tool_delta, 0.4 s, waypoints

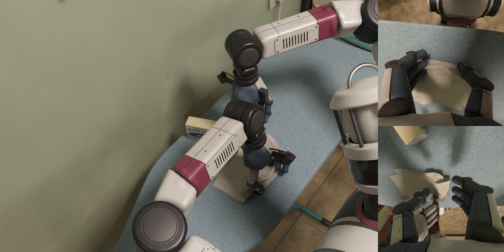R 73 821 699, 7 99 -10, 65 3 76, 44, tips 0 -32 145, 23 30 147, 0 30 147, -23 31 147. L 109 893 572, 27 96 -6, -62 13 -77, 62, tips 0 43 145, 23 -37 147, 0 -37 147, -23 -38 146. Camera 1796, -9 76 65, 99 11 0

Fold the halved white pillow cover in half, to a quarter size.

R500500500500500500501t500500500i500500500m500500500r500500500 L499499502499500501521t500513499i500494500m500492500r500489500
